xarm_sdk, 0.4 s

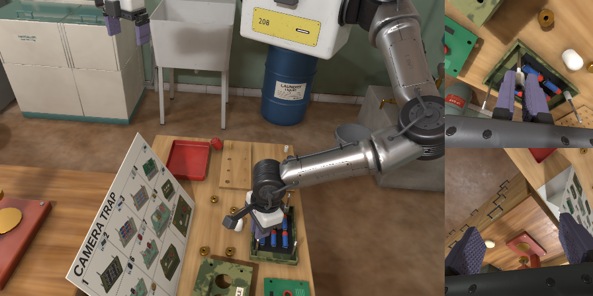R 410 -299 472, 0 0 -100, 0 100 0, 94. L 501 187 113, 0 0 -100, -56 -83 0, 13. Base. Camera 1013 372 803, -67 -40 -63, -55 84 4
right.set_servo_cartesian([409.7, -299.4, 472.0, -180.0, 0.0, -180.0])
right.set_gripper_position(850)
left.set_servo_cartesian([500.8, 187.0, 112.7, -179.8, 0.1, -34.2])
left.set_gripper_position(120)
base.move(0.0, 0.0, 0.0)

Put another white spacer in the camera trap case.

right.set_servo_cartesian([409.5, -299.6, 472.0, -180.0, 0.0, -180.0])
left.set_servo_cartesian([500.2, 186.0, 106.4, -180.1, 0.1, -34.2])
left.set_gripper_position(66)
base.move(-0.2, -0.1, 0.0)
